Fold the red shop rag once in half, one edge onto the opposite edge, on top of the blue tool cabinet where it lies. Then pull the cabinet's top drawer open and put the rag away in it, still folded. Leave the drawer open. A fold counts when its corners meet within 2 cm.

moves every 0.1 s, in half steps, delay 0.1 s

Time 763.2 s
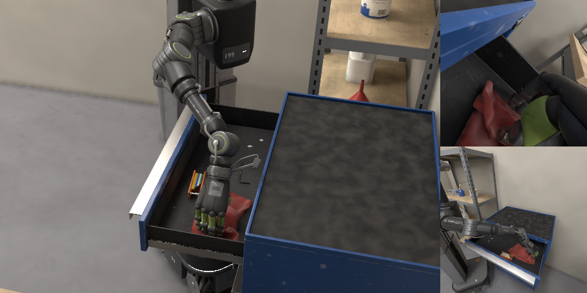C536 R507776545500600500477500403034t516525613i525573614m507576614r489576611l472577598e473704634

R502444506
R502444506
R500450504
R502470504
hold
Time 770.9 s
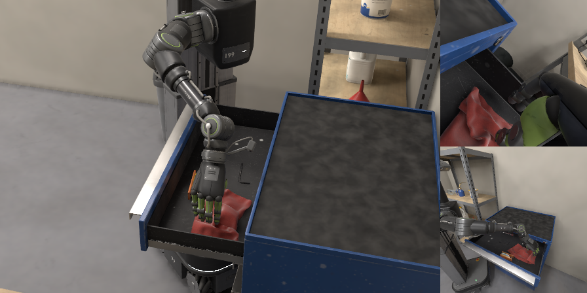C536 R505766546500600500483500401042t516521613i525579614m507579615r489579611l472578598e467699636

R502514504
R500530504
R500542504
R500542502
R502540502e504526496
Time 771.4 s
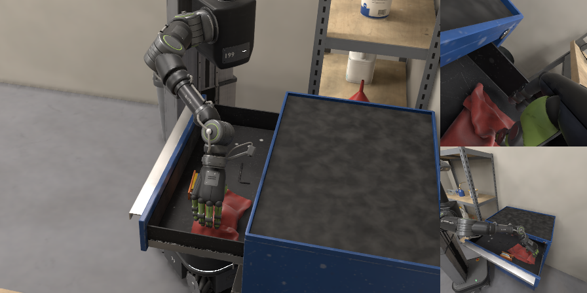C536 R505772546500600500483500401042t516521613i525579614m507579615r489579611l472578598e469702635

R502536502e504522498
R500528502
R500522502
R502520504
R502520504
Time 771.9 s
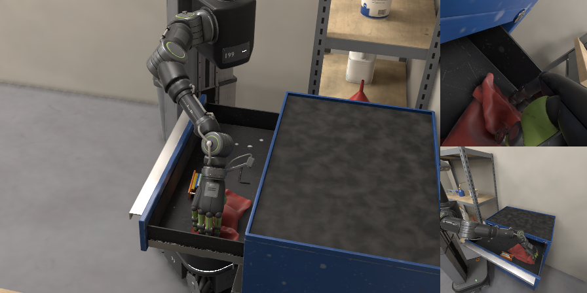C536 R505780546500600500483500401042t516521613i525579614m507579615r489579611l472578598e471706635

R500512502
R500504502
hold
hold
Rt500505500i500495500m500495500r500495500l500494501
R500502504
